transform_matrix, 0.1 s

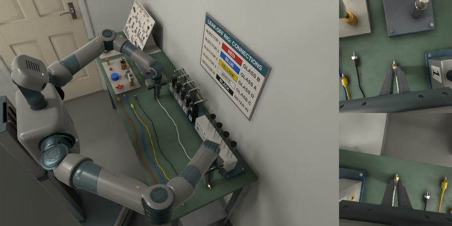R 651 -454 14, 0 -14 -99, -100 -2 0, 12. L 649 209 14, 0 14 -99, 100 -1 0, 12. Base. Camera 276 -831 1129, 27 59 -76, 91 -42 -1
right matrix: 0.017 -1.000 0.001 0.651 -0.990 -0.017 -0.142 -0.454 0.142 0.002 -0.990 0.014; gripper: 0.012
left matrix: 0.005 1.000 0.002 0.649 0.991 -0.005 0.136 0.209 0.136 0.001 -0.991 0.014; gripper: 0.012
base: 0.000 0.000 0.000

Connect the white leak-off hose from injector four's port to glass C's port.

right matrix: 0.026 -1.000 0.001 0.651 -0.990 -0.026 -0.142 -0.452 0.142 0.003 -0.990 0.016; gripper: 0.000
left matrix: 0.005 1.000 0.003 0.649 0.991 -0.006 0.135 0.206 0.135 0.003 -0.991 0.019; gripper: 0.000
